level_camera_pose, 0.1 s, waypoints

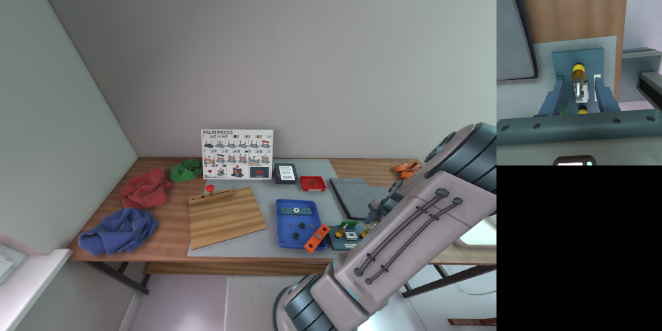R 507 646 335, 0 100 0, -1 0 -100, 44. Base. Head 0 42. Camera 1554, 0 67 74, 100 0 0
R627662334500600500499500400044 B500500500 E500500

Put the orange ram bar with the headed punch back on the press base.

R623649334500600500500500400044 E501500
